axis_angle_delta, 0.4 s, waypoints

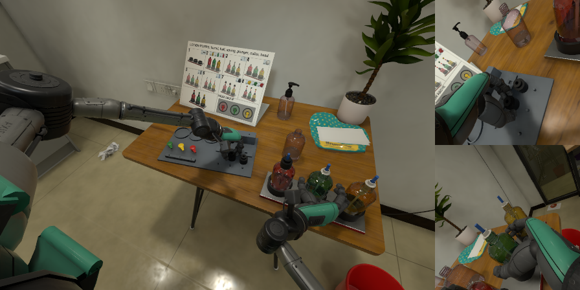R 506 -57 837, 96 11 -26, 11 -99 0, 76, tips 15 1 124, 24 92 126, 7 92 126, -10 40 66, -21 39 60. L 561 231 777, 1 1 -100, -88 48 -1, 27, tips 15 -25 124, 24 -66 126, 6 -68 125, -10 -40 66, -21 -39 60. Base. Head 27 39. Camera 128 39 1303, 61 35 -71, 45 -89 -5

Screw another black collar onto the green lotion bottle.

right position: 0.0 0.0 0.0; rotation: 0.22 0.84 0.49 0.1; gripper: 6.6; thumb: 0.0 0.5 0.0; index: 0.0 -0.4 0.0; middle: 0.0 -0.5 0.0; ring: 0.0 0.0 -0.1; little: 0.0 0.0 0.0
left position: 0.0 0.0 -0.1; rotation: 0.24 0.97 0.05 0.2; gripper: 2.5; thumb: 0.0 0.1 0.0; index: 0.0 0.0 0.0; middle: 0.0 0.7 0.1; ring: 0.0 0.0 0.0; little: 0.0 0.0 0.0
base: 0.0 0.0 0.0
